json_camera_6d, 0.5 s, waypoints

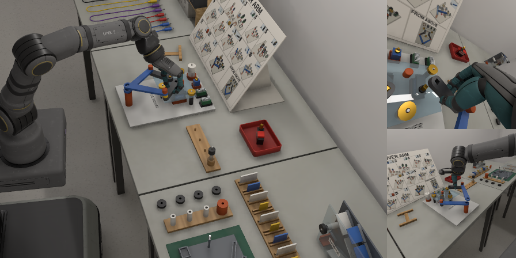R -65 -126 1595, -4 71 71, 90 33 -28, 12, tips 13 26 104, 16 50 105, 4 50 105. Camera 1134, 4 -71 -71
{"arm": {"position": [-0.065, -0.126, 1.595], "rotation": [0.427, -0.627, 0.651, 0.903, 0.325, -0.280], "gripper": 0.012, "thumb": [0.013, 0.026, 0.104], "index": [0.016, 0.050, 0.105], "middle": [0.004, 0.050, 0.105]}}

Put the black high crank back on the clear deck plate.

{"arm": {"position": [-0.066, -0.125, 1.603], "rotation": [0.438, -0.623, 0.648, 0.898, 0.335, -0.284], "gripper": 0.000, "thumb": [0.017, 0.056, 0.089], "index": [0.017, 0.029, 0.096], "middle": [0.004, 0.040, 0.101]}}
